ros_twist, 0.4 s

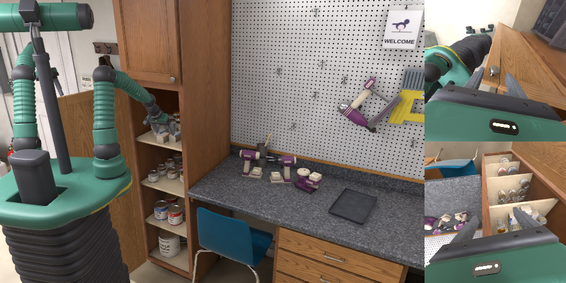R 560 -270 1338, 52 -9 -85, 16 99 0, 93. L 431 294 1563, -10 -34 -94, 96 -29 1, 57. Base. Camera -1032 -892 1989, 90 20 -39, 21 -98 -2

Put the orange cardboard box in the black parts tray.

right_twist: {linear: {x: 0.128, y: 0.130, z: -0.055}, angular: {x: -0.03, y: -0.06, z: -0.11}}
right_gripper: {position: 0.090}
left_twist: {linear: {x: -0.001, y: -0.009, z: 0.071}, angular: {x: -0.19, y: 0.01, z: 0.42}}
left_gripper: {position: 0.057}
cmd_vel: {linear: {x: 0.000, y: 0.000}, angular: {z: 0.000}}
